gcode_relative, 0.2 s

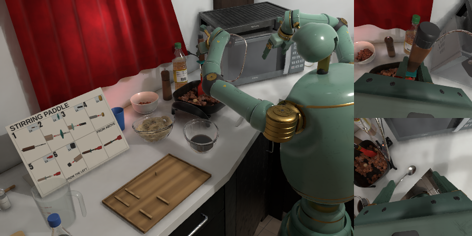R 441 -202 1194, 48 -12 -87, -26 -96 -1, 98. L 730 -7 1189, 80 -18 -57, -22 -98 1, 26. Base. Camera -498 1089 1801, 69 -51 -51, -63 -77 -8

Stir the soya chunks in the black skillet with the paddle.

T2 G91 G1 X-19.1 Y-4.9 Z0.2 A0.4 B-0.1 C-6.1 S0.2
